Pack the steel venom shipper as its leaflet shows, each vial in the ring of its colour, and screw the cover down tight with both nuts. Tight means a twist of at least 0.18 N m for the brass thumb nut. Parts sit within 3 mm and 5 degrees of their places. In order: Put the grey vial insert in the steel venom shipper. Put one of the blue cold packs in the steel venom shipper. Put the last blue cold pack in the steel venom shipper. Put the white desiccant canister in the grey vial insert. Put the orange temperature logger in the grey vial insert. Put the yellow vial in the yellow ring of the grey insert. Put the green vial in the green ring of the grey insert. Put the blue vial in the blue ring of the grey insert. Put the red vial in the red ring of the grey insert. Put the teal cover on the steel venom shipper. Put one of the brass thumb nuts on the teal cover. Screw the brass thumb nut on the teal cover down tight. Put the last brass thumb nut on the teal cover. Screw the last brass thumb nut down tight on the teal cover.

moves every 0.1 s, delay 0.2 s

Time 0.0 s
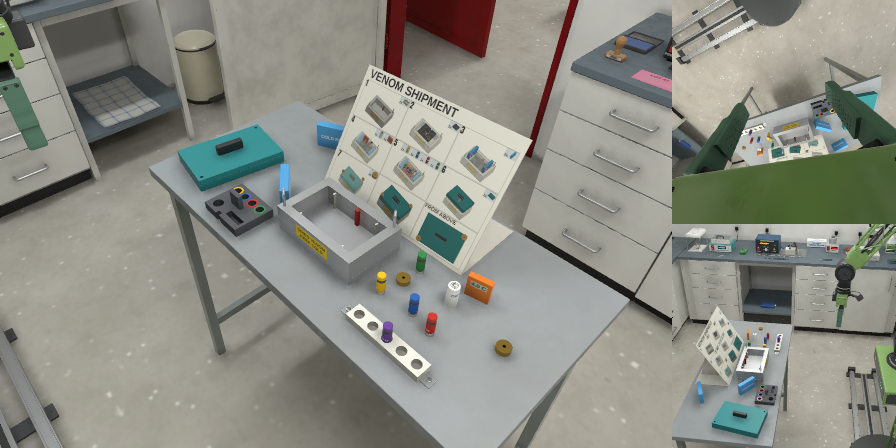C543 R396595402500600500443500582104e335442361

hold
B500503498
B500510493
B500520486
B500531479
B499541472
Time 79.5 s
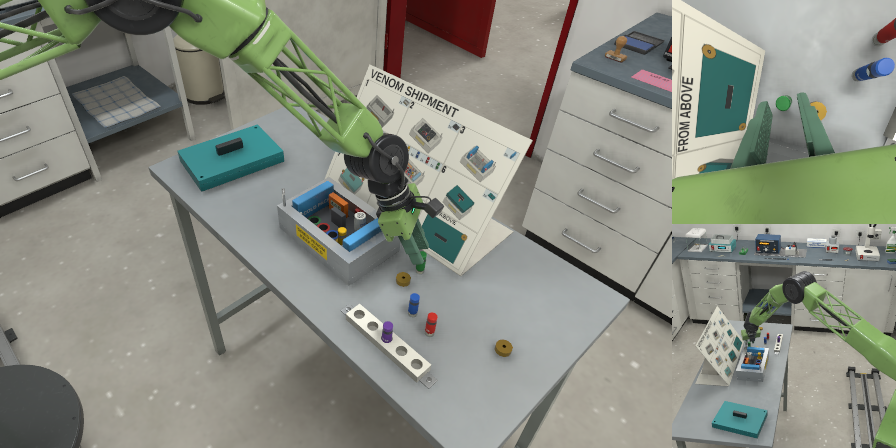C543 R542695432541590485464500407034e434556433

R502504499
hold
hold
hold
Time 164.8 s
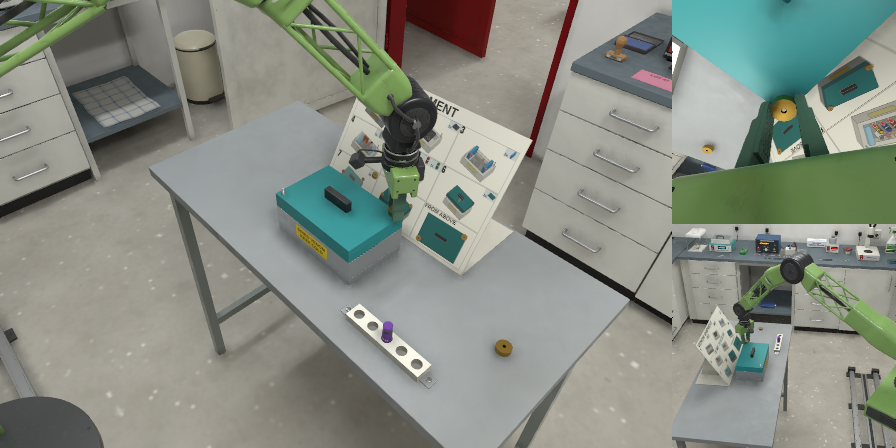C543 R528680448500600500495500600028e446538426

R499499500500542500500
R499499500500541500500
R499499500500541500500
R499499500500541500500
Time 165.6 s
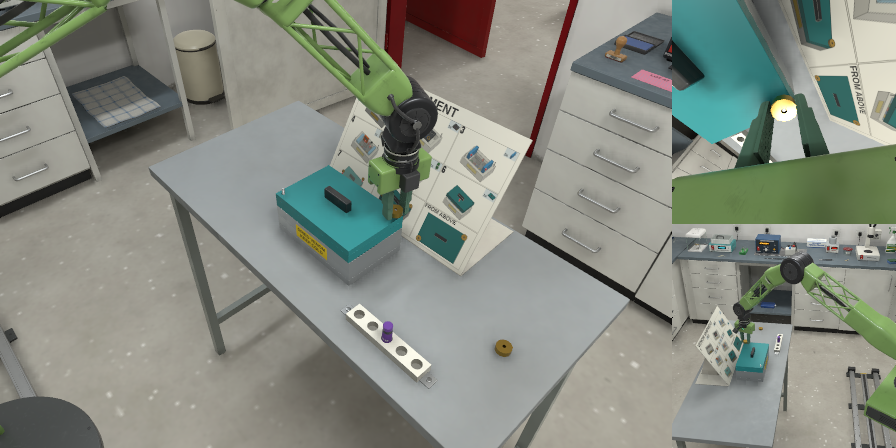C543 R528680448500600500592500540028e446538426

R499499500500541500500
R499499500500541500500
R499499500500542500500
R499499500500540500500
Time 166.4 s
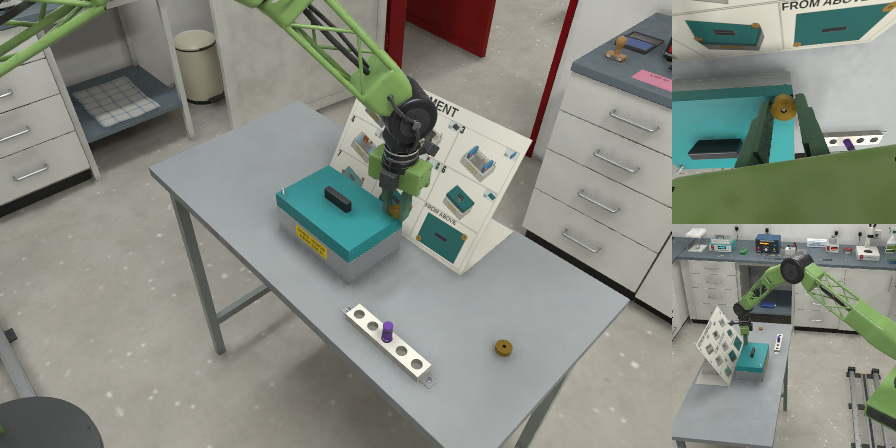C543 R528680448500600500577500436029e446538426

hold
R500499500500501500514
R500499500500501500511
hold
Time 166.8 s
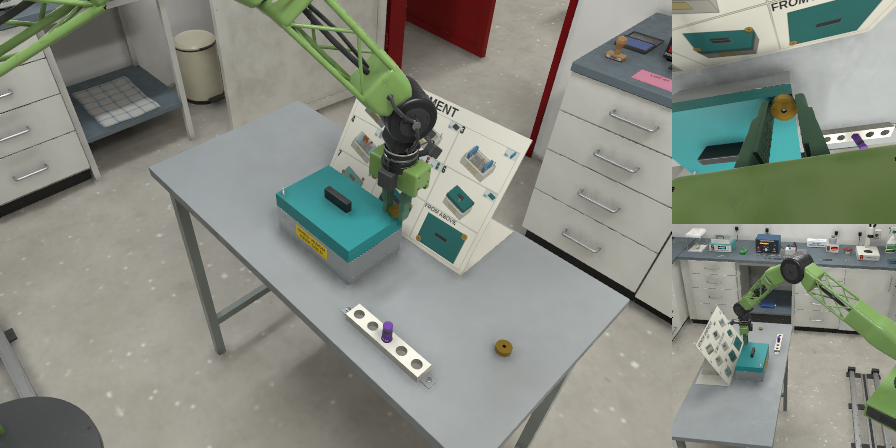C543 R528680448500600500572500431029e446538426

hold
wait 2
R500497500
R500490500
R501484498500498499500
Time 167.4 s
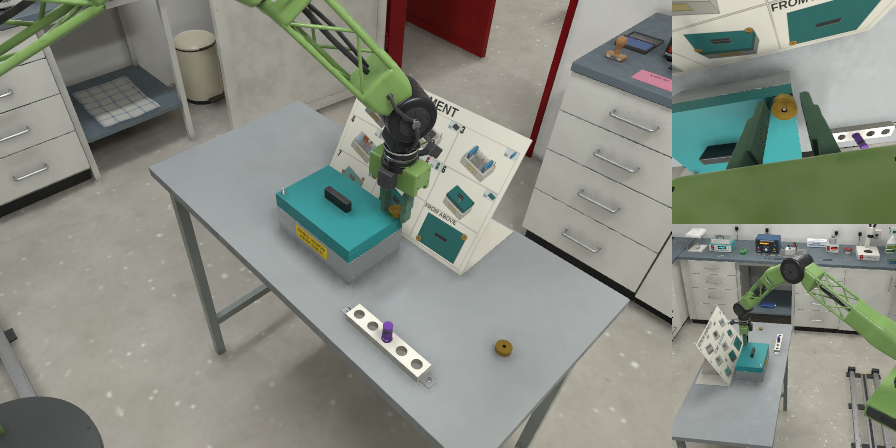C543 R528680448500600500571500430040e446538426

R508483490500491497500
R516486481501483494500
R524490471500475491500
R529493464499470489500
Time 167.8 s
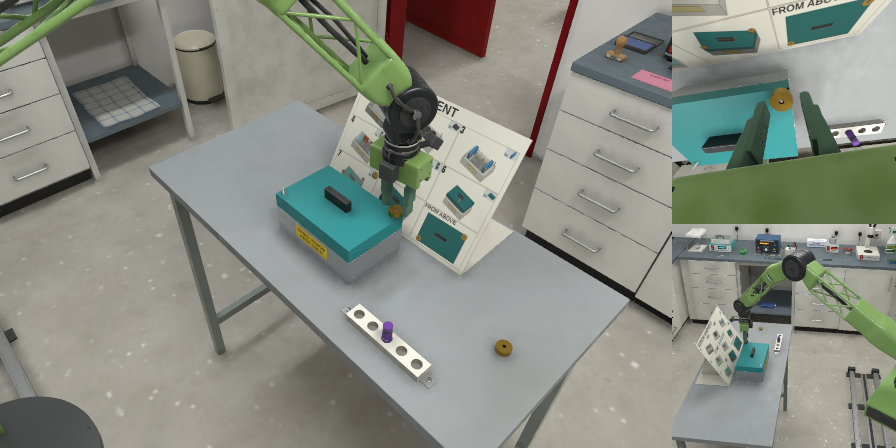C543 R529674447502600500575498434040e445534424

R531497462497467490500
R531501460496466491500
R531503460494466492500
R530504459493466494500
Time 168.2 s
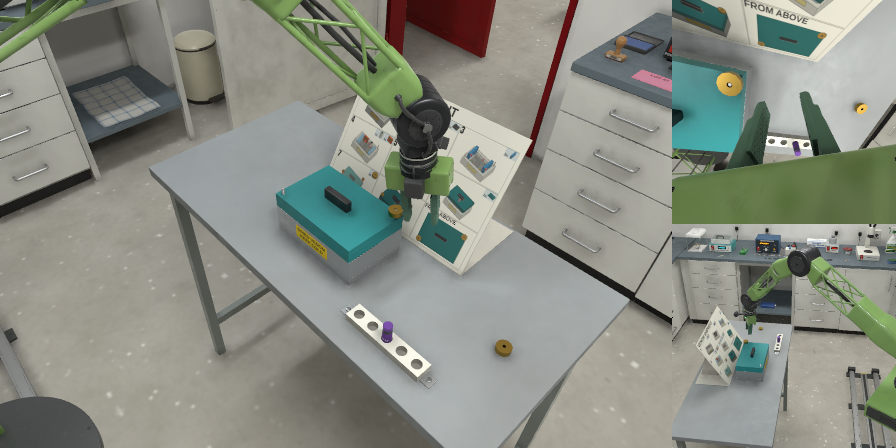C543 R542671431517599503596485477040e447533411

R529507459492466497500
R529510459491466500500
R528512458491466503500
R526515459492466506500
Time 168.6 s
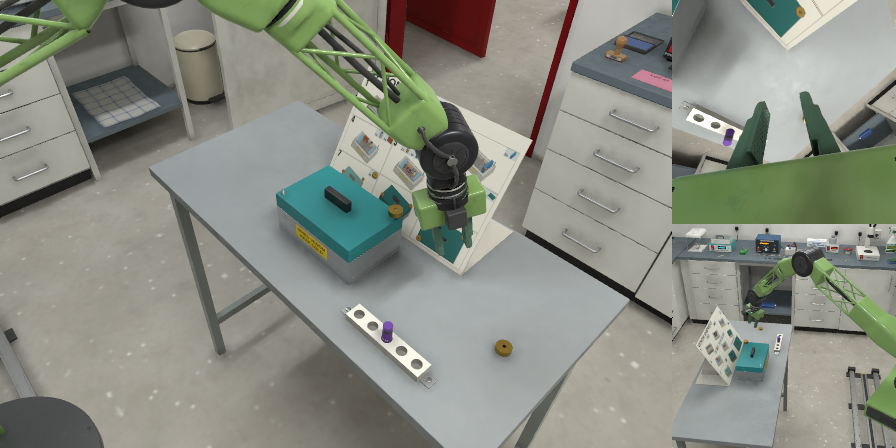C543 R554673415522598503595478522040e451538403

R525518460494466508500
R524521463495468509500
R521526467497472509500
R516529472498476508500
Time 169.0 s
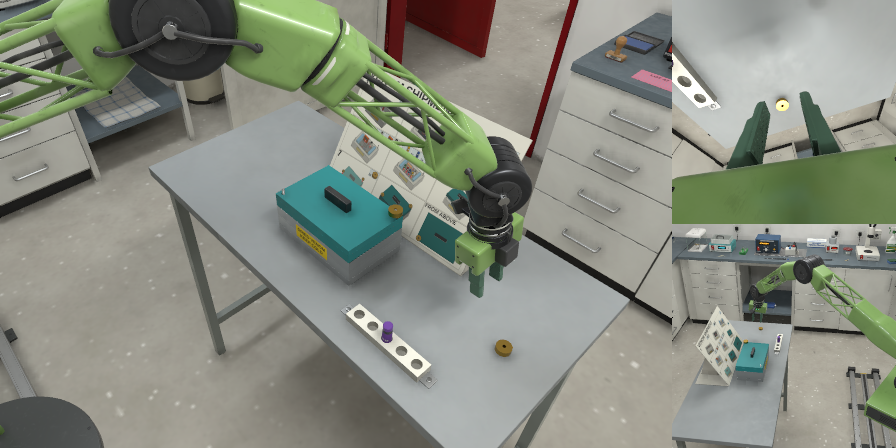C543 R565679398513599501573490568040e459555393

R511529481499484505500
R506525490499491503500
R503515496
R501507498500499500500
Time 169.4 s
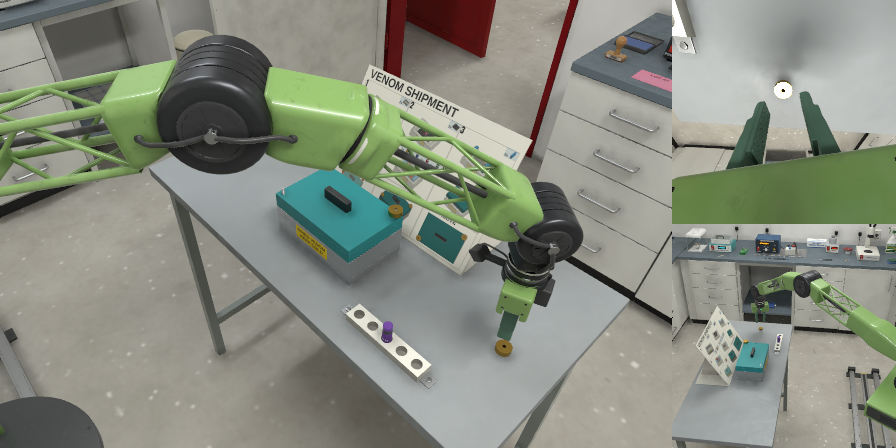C543 R573692385501600500544500590040e467583385

hold
hold
hold
hold
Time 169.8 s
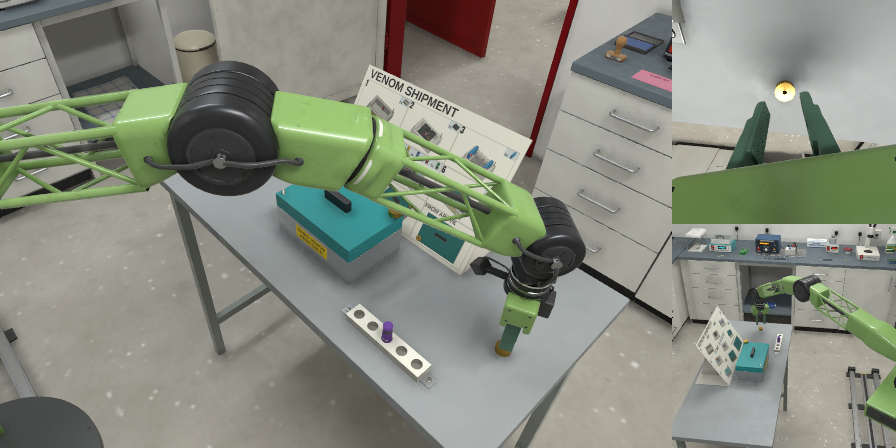C543 R573695384500600500542500591040e467585385

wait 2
R500502500
R500506501
R500514501
R500521501
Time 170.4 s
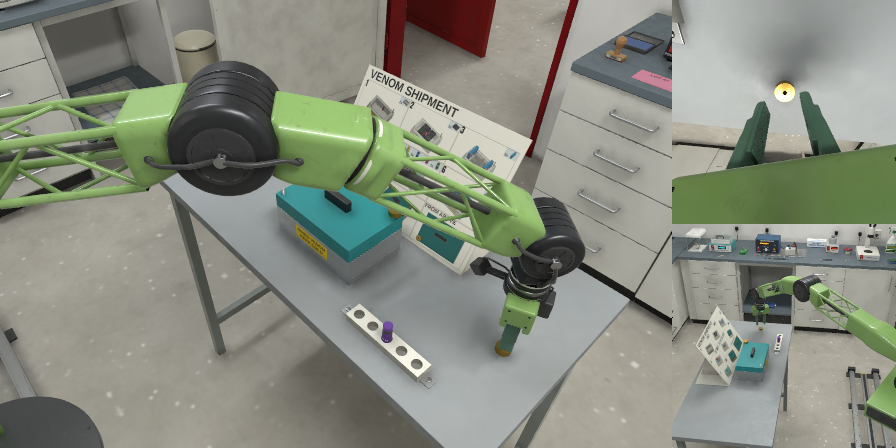C543 R573695385500600500543500590040e467585385

R501523500
R501519500
R500512500
R500505500
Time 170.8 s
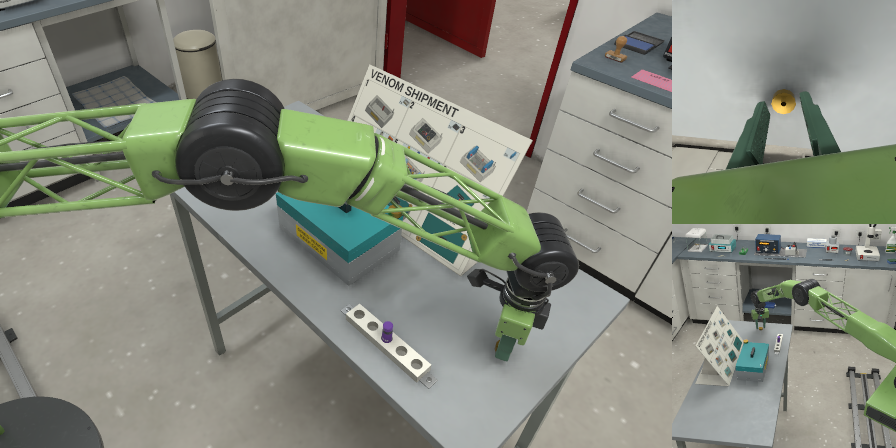C543 R573703385500600500543500590040e468591385

R500501500
hold
hold
hold
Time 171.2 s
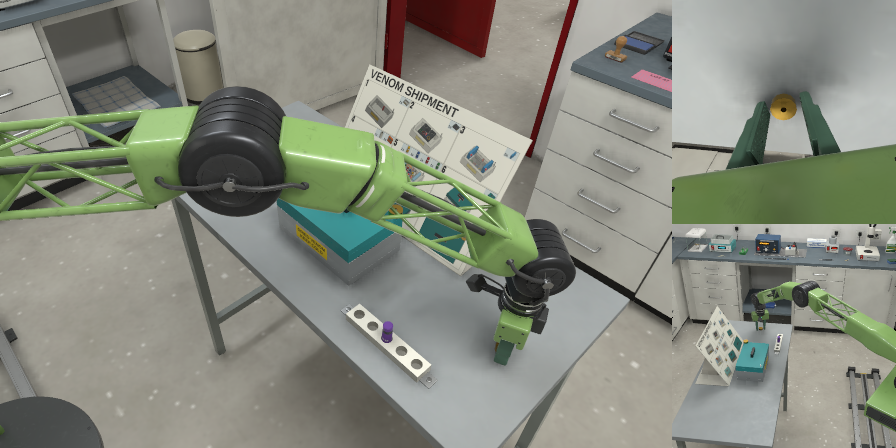C543 R573706385500600500543500590040e468593385

R500499500500500500460
hold
hold
hold
hold
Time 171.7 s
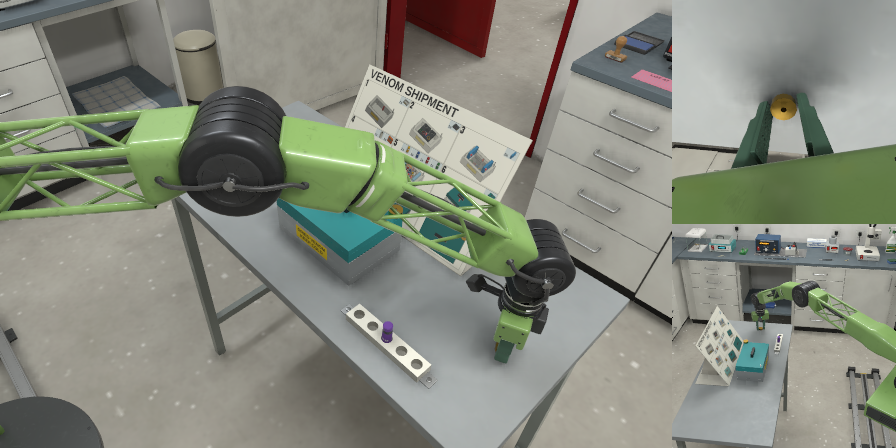C543 R573706385500600500543500590029e468593385

R500498500
R500494500
R500485500500499500500
R498476501500498500500
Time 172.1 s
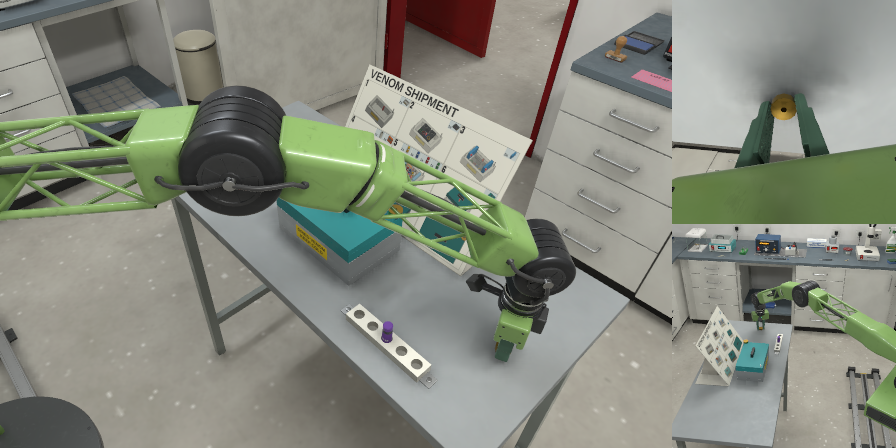C543 R573705385500600500543500590028e468593385

R493468505500494500500
R489465509500489500500
R489473509500489500500
R492485506500492501500
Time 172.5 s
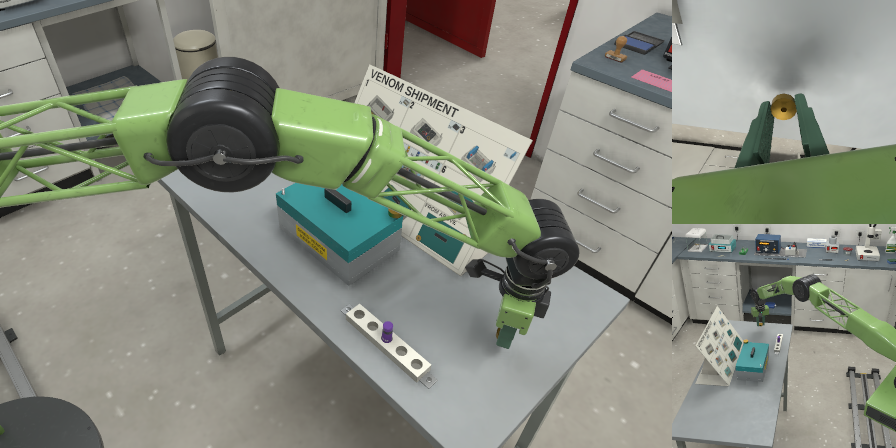C543 R571694386500600500537500593028e467584385

R496495503500495501500
hold
hold
hold
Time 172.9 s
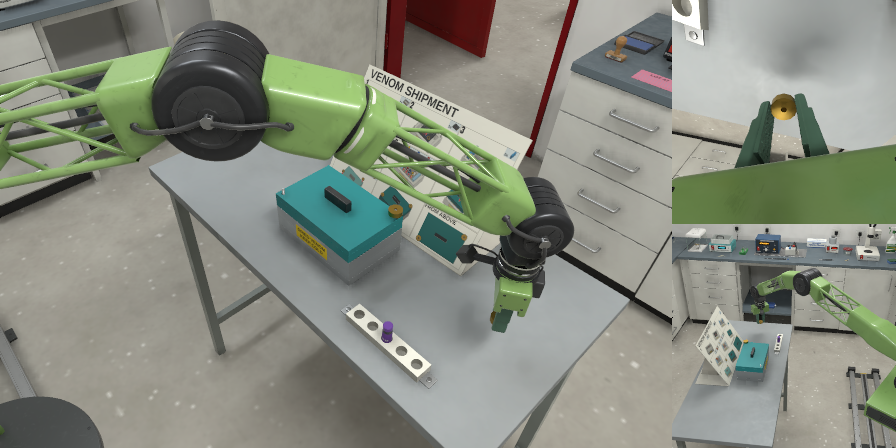C543 R568688388500600500526500596028e465574387

R498497502500498500500
R494493505500494500500
R484485514500483500500
R473478522500472500500
R466474527500465500500
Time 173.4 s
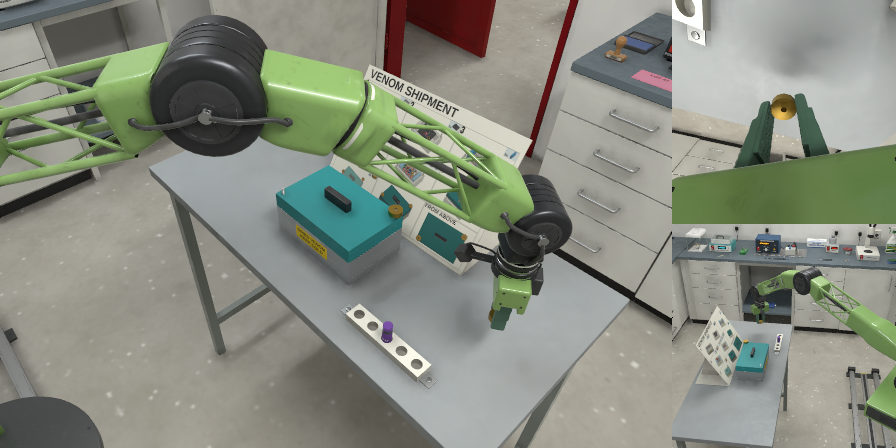C543 R567687389500600500522500597028e464571388

R464477528500462501500
R463481529500461501500
R462483530500461501500
R462484529500461501500
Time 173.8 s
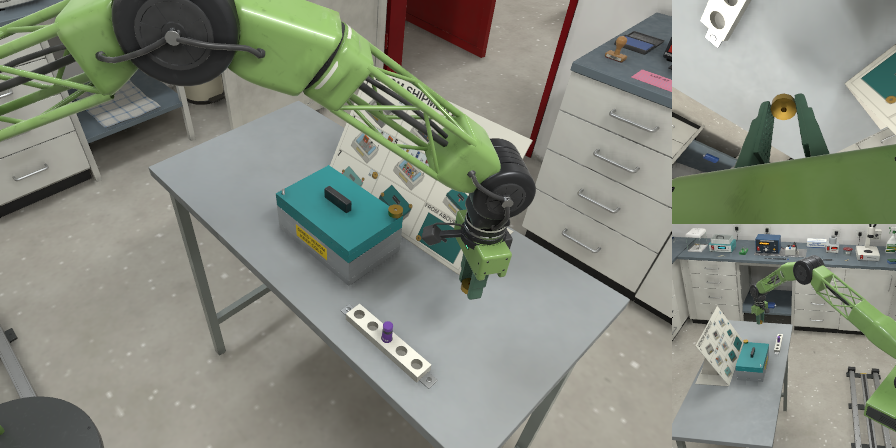C543 R554678400500600500475500597028e457551394

R463486530500461501500
R463488529500461501500
R462489530500461500500
R463490529500461500500
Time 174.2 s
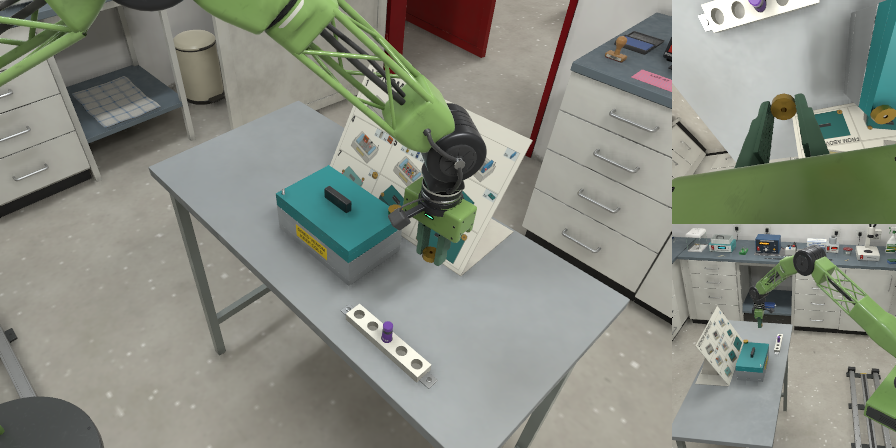C543 R538671413500600500425500567028e449535402

R463491530500461501500
R463492529500461501500
R463493530500461501500
R463493529500461500500
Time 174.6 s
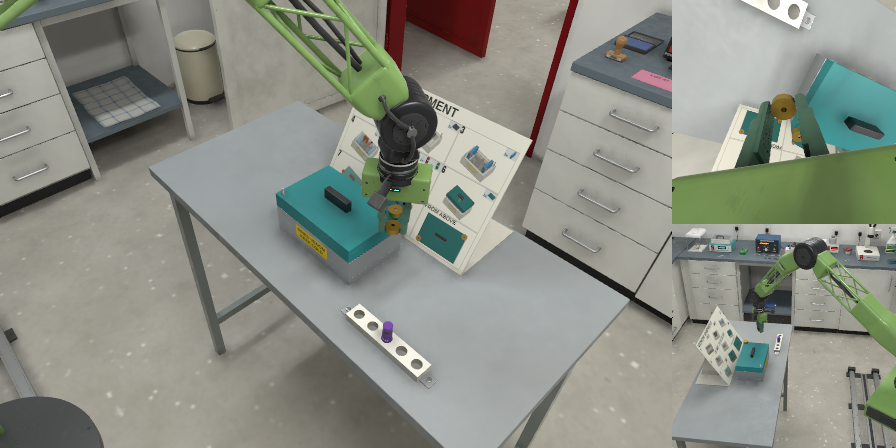C543 R522667425500600500401500514028e441522411

R463494530500461500500
R462495529500461501500
R463495529500461501500
R463496529500460501500
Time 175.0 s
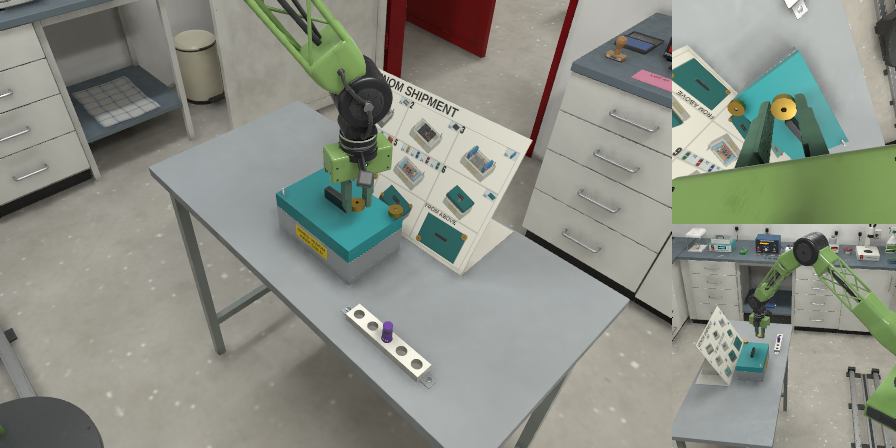C543 R506664438501600500410501457028e433513420

R463498530500461500500
R462499530500461500500
R463500529500461501500
R465502527500463501500
